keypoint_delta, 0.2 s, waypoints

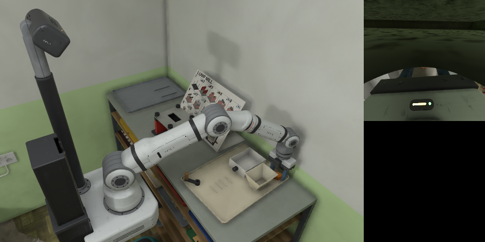R 447 995 917, 0 100 0, 61 0 -79, 53. Base. Camera 1018, 0 60 80, 100 0 0

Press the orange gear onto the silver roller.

R500505500500499500500499500 B500500500
